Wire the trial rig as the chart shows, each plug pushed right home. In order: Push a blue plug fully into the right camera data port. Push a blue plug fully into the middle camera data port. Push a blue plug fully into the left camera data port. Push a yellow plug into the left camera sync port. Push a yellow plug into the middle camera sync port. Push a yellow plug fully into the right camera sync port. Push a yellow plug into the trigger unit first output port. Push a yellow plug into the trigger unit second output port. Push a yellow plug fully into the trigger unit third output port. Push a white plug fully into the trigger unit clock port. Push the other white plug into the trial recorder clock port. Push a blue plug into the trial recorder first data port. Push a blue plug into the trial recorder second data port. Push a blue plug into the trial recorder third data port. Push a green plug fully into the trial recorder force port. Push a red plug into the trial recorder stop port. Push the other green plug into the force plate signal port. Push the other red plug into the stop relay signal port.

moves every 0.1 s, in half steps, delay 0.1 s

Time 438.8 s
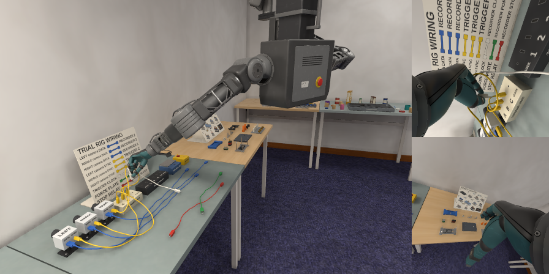C517 R603510677500600500439500579096t515488623i521606624m504606625r487607622e697506644 L402631533461571441584501446000t512463624i516443626m507455562r490457556e479553477

L491538510509474525500
L494546509506482518500
L497546505502490509500t505482494i503519493
L500538502t504487496i502513495
L500524500t504490497i502511496
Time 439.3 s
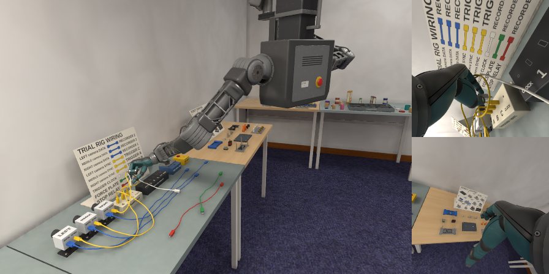C517 R603510677500600500439500579096t515488623i521606624m504606625r487607622e697506644 L400640536461568438591520464000t512463624i516443626m507455562r490457556e485568489

hold
hold
hold
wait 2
L498506502496500499500
L497514503494500499500
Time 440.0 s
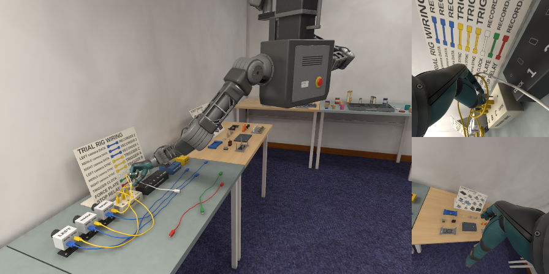C517 R603510677500600500439500579096t515488623i521606624m504606625r487607622e697506644 L400643536461568438591520464000t513464625i517443626m507455562r490457556e486569491

L499518506
L501520504498500500500
L500520500
L500518500
hold
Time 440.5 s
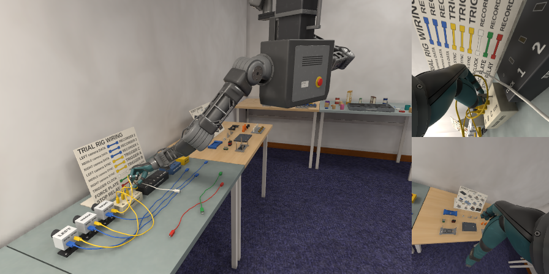C517 R603510677500600500439500579096t515488623i521606624m504606625r487607622e697506644 L400648537461566436591518464000t513464625i517443626m507455562r490457556e486571495

Lt504488497i501513496
Lt504486496i501515495
Lt504484495i502517494
Lt505482494i503519493
Lt506481493i504520492
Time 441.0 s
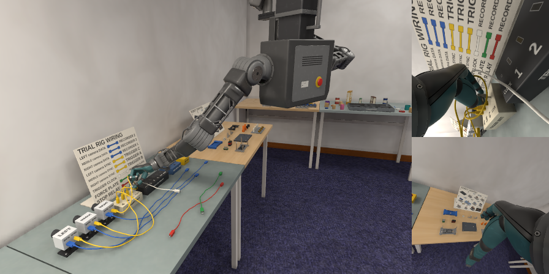C517 R602511677500600500439500579096t515488623i521606624m504606625r487607622e697506644 L400648537461566436591519464000t511463624i516442626m507455562r490457556e487571496

Lt506480492i504521491
Lt506480493
L503506497
hold
L503504497
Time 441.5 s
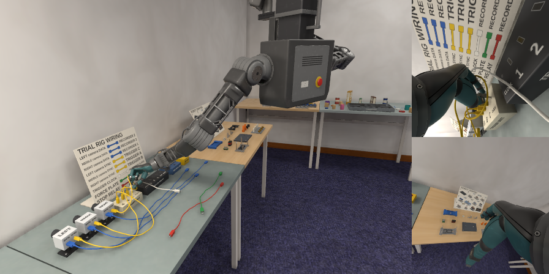C517 R602510677500600500439500579096t515488623i521606624m504606625r487607622e697506644 L399648537461566436591519464000t512462624i520443626m507455562r490457556e487571496

L502498498
L502492498
L500488500500500500500
L500488500t504486495i499515494
Lt504491497i498511496
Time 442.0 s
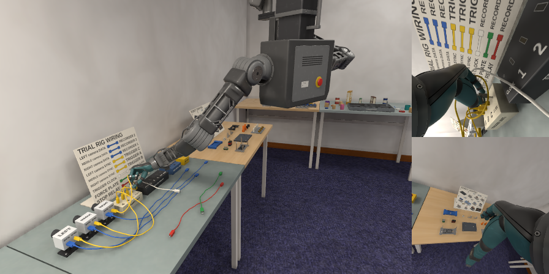C517 R603510677500600500439500579096t515488623i521606624m504606625r487607622e697506644 L399647537461566436591519464000t512463624i520443626m507455562r490457556e486571495

hold
hold
hold
hold
L500498500506500501500
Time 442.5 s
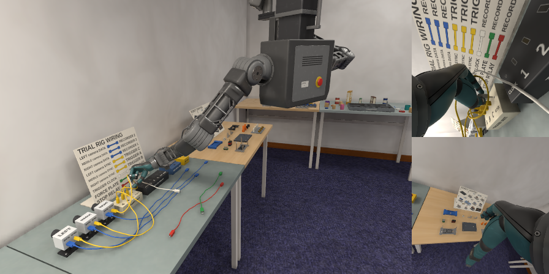C517 R603510677500600500439500579096t515488623i521606624m504606625r487607622e697506644 L399646537461566436591519464001t513465624i516443626m507455562r490457556e486571495

L500496498512500503500
L499496496514500503500
L499498496512500503500
L500504500
L502512500
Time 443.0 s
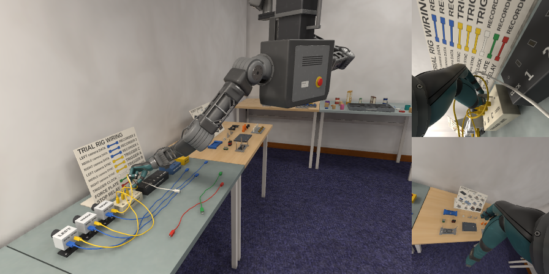C517 R603510677500600500439500579096t515488623i521606624m504606625r487607622e697506644 L399646537460570441591523465001t513465624i516443626m507455562r490457556e486570492

L502516500
L500514500
L500514498t504487497i502513496
Lt505486496i502515495
Lt505484495i502517494
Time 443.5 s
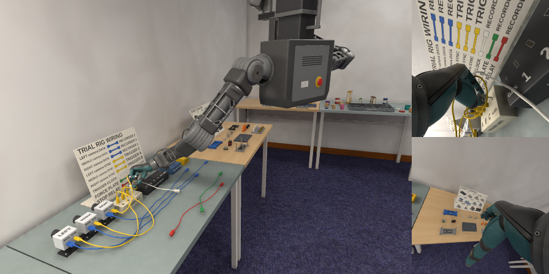C517 R602510677500600500439500579096t515488623i521606624m504606625r487607622e697506644 L399648537459571442591524466000t511464624i516442626m507455562r490457556e487571493

L502504498t506483494i503519492
Lt506481493i504521491
Lt506480493
Li503521491
hold
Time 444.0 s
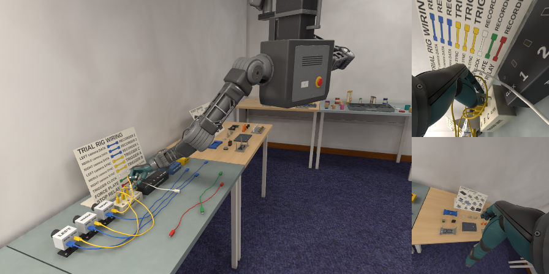C517 R602510677500600500439500579096t515488623i521606624m504606625r487607622e697506644 L399648537459571442591524465000t511463624i517443626m507455562r490457556e487571493

hold
hold
L500498500
L498492500
hold
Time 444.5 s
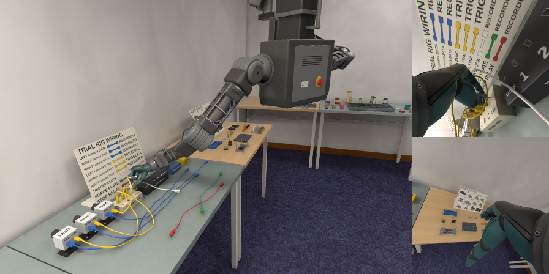C517 R603510677500600500439500579096t515488623i521606624m504606625r487607622e697506644 L399648537459571442591524465000t511463624i517443626m507455562r490457556e487571493

Lt505486495i501515494
Lt505490497i500511496
hold
hold
hold
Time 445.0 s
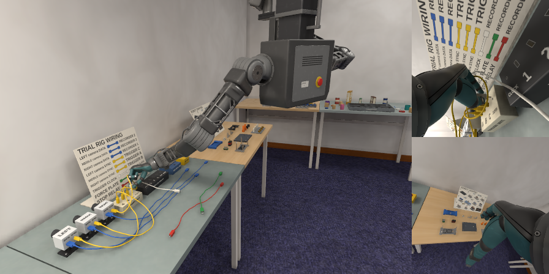C517 R603510677500600500439500579096t515488623i521606624m504606625r487607622e697506644 L399647537460571442591524466000t511464624i516443626m507455562r490457556e487571492

hold
hold
hold
hold
hold
hold
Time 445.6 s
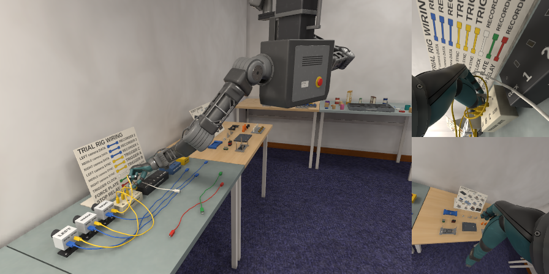C517 R603510677500600500439500579096t515488623i521606624m504606625r487607622e697506644 L399647537460571442591524465000t512464624i516443626m507455562r490457556e487571492

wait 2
L502500500494500499500
L506502501489500495500
L506506501491500496500
L502510500
L500514500
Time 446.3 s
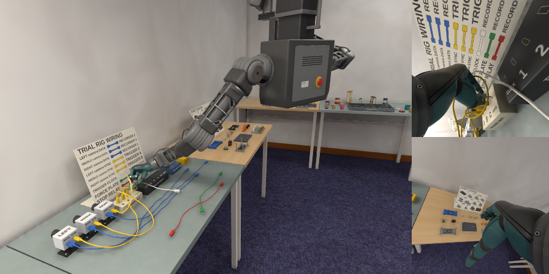C517 R603510677500600500439500579096t515488623i521606624m504606625r487607622e697506644 L400647537461568439591520464000t512464624i516443626m507455562r490457556e487571494

L500516500
hold
Lt505487497i502513496
Lt506486496i503515495
Lt506484495i503517494
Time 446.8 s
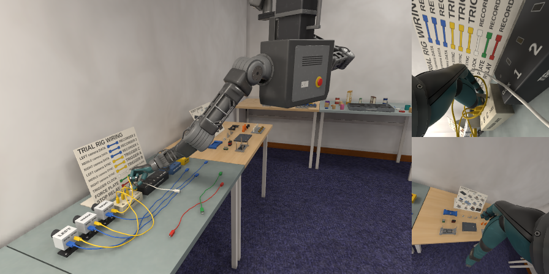C517 R602510677500600500439500579096t515488623i521606624m504606625r487607622e697506644 L399649537461568438591520464000t510464624i516443626m507455562r490457556e487572495

Lt506482494i503519493
L502506498t506481493i503521491
Lt507480493
Lt507480493
hold
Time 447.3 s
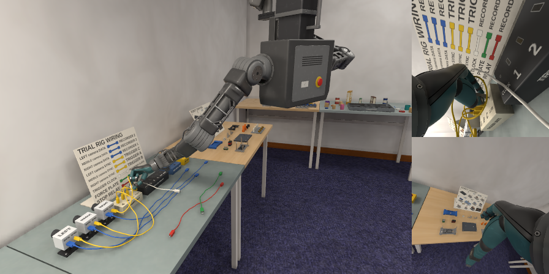C517 R602510677500600500439500579096t515488623i521606624m504606625r487607622e697506644 L399650537461568438591520464000t510463624i516443626m507455562r490457556e487572496

L505506497502500502500t509470486i506531484m500500501r500500501
L507506495506500512500t510459477i508541474
L507510495507500514500t511459477
L510512494504500509500i509541473
L510516494m500500499r500500499
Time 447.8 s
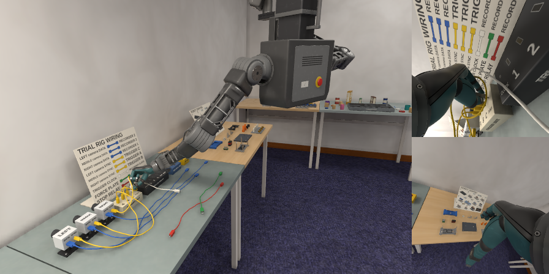C517 R602510677500600500439500579096t515488623i521606624m504606625r487607622e697506644 L400650537456568441590527465000t508461623i517443626m507455563r490457556e488573495

L512518492
L512520492
L512520492
L510520492
L510522492
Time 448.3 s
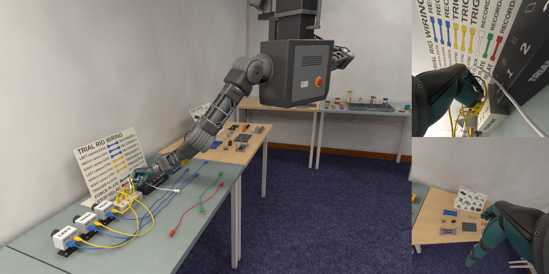C517 R602510677500600500439500579096t515488623i521606624m504606625r487607622e697506644 L400651537455567441589529465000t505456621i516441626m507455562r490457556e489573496

hold
L509520490
L509520490
hold
hold
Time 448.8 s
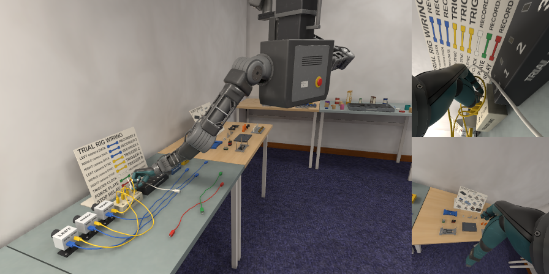C517 R602510677500600500439500579096t515488623i521606624m504606625r487607622e697506644 L400652538454567441589530465000t502455620i516441626m507455562r490457556e489574497

Lt518467482i509544473
hold
hold
L503506495498500498500t518472485i508540476m500500501r500500501
L500498500500500500500t514489496i504524489m500500503r500502504
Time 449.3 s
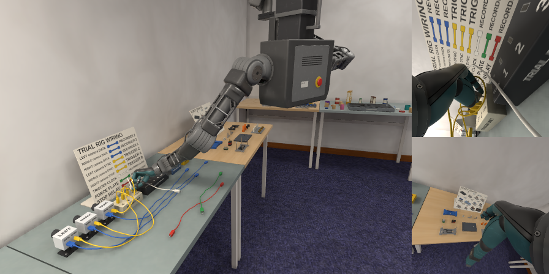C517 R602510677500600500439500579096t515488623i521606624m504606625r487607622e697506644 L400652538454567441589530465000t501454620i516441626m507455562r490457556e489574497

L498496500t511508503i500502498m500500506r500500507
L498498500498500498500t510515503i499493499m500501506r500502508
L500496500t513514503i499490500r500502507
L498492502499500496500t511512502i499491500m499500503e489490495
L494484499498500491500t508509501i499494500
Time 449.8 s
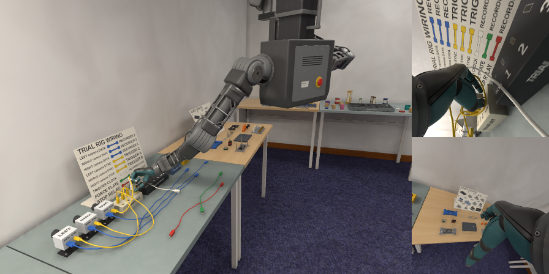C517 R603510677500600500439500579096t515488623i521606624m504606625r487607622e697506644 L400651538455567441589529465009t513470624i515436625m507456569r490460565e489574497

L492478498494500488500t506507501m500500502
L492474498493500486500m500500502
L492472500493500484500t498494499i500504499m500501503r500500499
L492474500495500485500t497481495i502516496m500501500r500500497
L494478501496500489500t499468488i505528489m500500497
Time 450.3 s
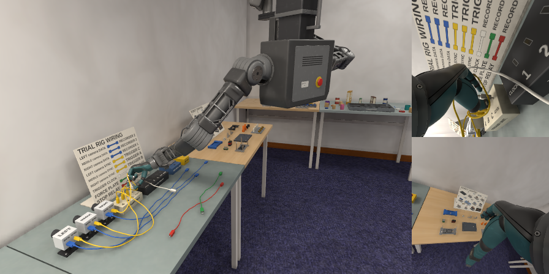C517 R603510677500600500439500579096t515488623i521606624m504606625r487607622e697506644 L399646537462569438592517464011t519471624i515435624m506456573r490460566e486570494

Lt502468486i506528487m500500497r500500497
Lt501478491i502519491m500500497r500500497
Lt501490497i499507497m500500497r500500497
Lt501497500i499501501m500500497r500500497
Lt499506503i496493503m500500497r500500497
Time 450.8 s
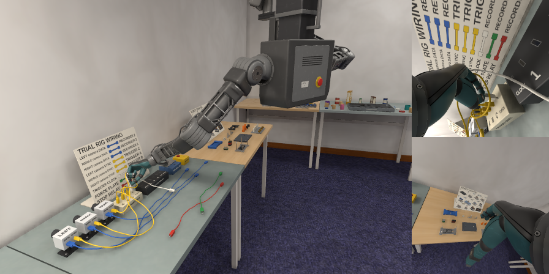C517 R603510677500600500439500579096t515488623i521606624m504606625r487607622e697506644 L398644537465569437592513463000t516457621i519448621m506457568r490460561e484568493

Lt500507503m500500497
Lt500505502m500499500r500498499
Lt501514502i499492502m500500506r500501506
Lt501514501r500501506
Lt501514501r500501506
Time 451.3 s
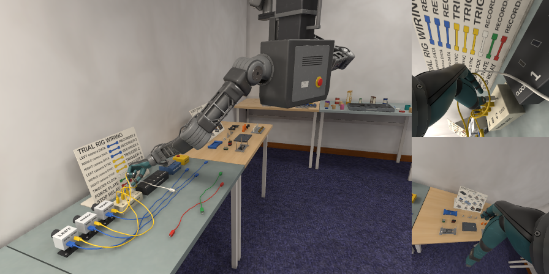C517 R603510677500600500439500579096t515488623i521606624m504606625r487607622e697506644 L398644537465569437592514463005t514467624i516437625m506457569r490460561e484568493

Lt501509500m500500502r500499503
L500500500t500501500m500500502
Lt500496500m500500502
Lt500495500m500500502
Lt500496500
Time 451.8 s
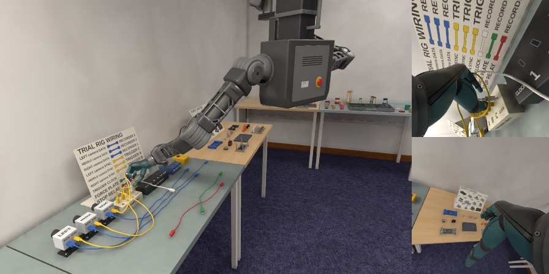C517 R603510677500600500439500579096t515488623i521606624m504606625r487607622e697506644 L398644537465569437592514463014t515475624i516435626m507457573r490460566e484568493

hold
hold
hold
hold
L502498492t500495500i500507500
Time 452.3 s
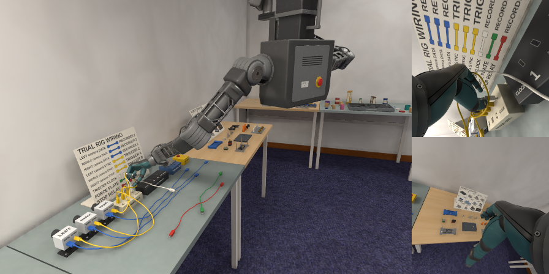C517 R603510677500600500439500579096t515488623i521606624m504606625r487607622e697506644 L398644537465569437592514463011t515472624i516435626m507457574r490460566e484568493

L506498485
L505498487i501507500
L503500495t500495500i501507500
Li501507500
Lt500495500i501508499
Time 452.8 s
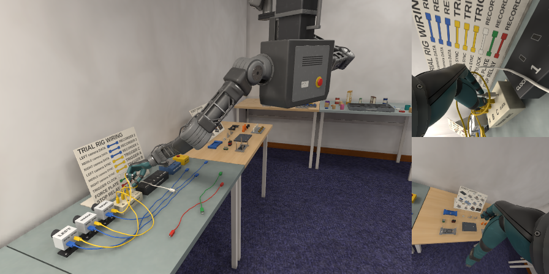C517 R603510677500600500439500579096t515488623i521606624m504606625r487607622e697506644 L399643535465569437592514463000t515466625i516443627m507457574r490460566e484568491

Lt500495500
Lt500496499i501507498
L500502500t500488496i502515495m500500498r500500498
L502504500t502481493i504522491m500500497r500500497
L506508501t502479492i504522490m500500497
